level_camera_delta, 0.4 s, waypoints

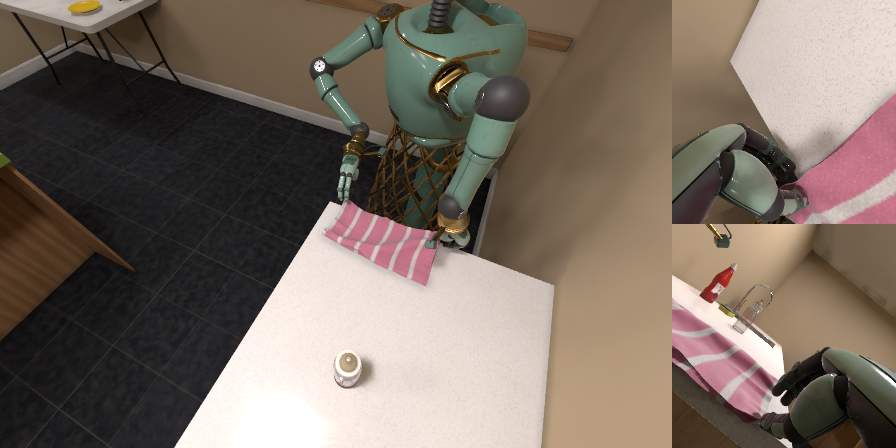R 30 681 572, -9 81 -58, -36 -57 -74, 19, tips 13 24 104, 18 55 106, 3 55 106. L 270 678 419, -27 89 38, -92 -36 17, 21, tips 12 -23 105, 18 -56 106, 3 -56 105. Camera 714, 0 82 57, 100 0 0

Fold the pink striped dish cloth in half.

R490470525500500500524t500488500i500512500m500511500 L505460485492511494532t500517500i500484500m500484500
